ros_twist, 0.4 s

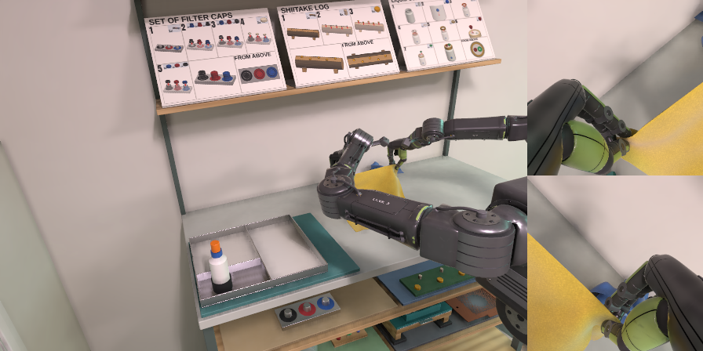R 688 -85 163, 21 0 -98, 95 24 21, 0, tips 13 31 123, 23 45 124, 6 45 124, -10 43 56, -22 42 51. L 686 129 165, 15 1 -99, -99 5 -15, 0, tips 16 -37 124, 24 -48 125, 6 -42 122, -10 -43 56, -22 -42 51. Base. Camera -330 694 699, 88 -23 -41, -28 -95 -9

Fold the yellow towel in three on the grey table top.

right_twist: {linear: {x: 0.044, y: -0.008, z: 0.118}, angular: {x: 0.00, y: -0.09, z: 0.00}}
right_gripper: {position: 0.000}
right_thumb: {thumb_x: 0.000, thumb_y: 0.000, thumb_z: 0.000}
right_index: {index_x: 0.000, index_y: 0.000, index_z: 0.000}
right_middle: {middle_x: 0.000, middle_y: 0.000, middle_z: 0.000}
right_ring: {ring_x: 0.000, ring_y: 0.000, ring_z: 0.000}
right_little: {little_x: 0.000, little_y: 0.000, little_z: 0.000}
left_twist: {linear: {x: 0.045, y: -0.006, z: 0.115}, angular: {x: 0.02, y: -0.24, z: 0.00}}
left_gripper: {position: 0.000}
left_thumb: {thumb_x: 0.000, thumb_y: 0.000, thumb_z: 0.000}
left_index: {index_x: 0.000, index_y: 0.000, index_z: 0.000}
left_middle: {middle_x: 0.000, middle_y: 0.000, middle_z: 0.000}
left_ring: {ring_x: 0.000, ring_y: 0.000, ring_z: 0.000}
left_little: {little_x: 0.000, little_y: 0.000, little_z: 0.000}
cmd_vel: {linear: {x: 0.000, y: 0.000}, angular: {z: 0.000}}
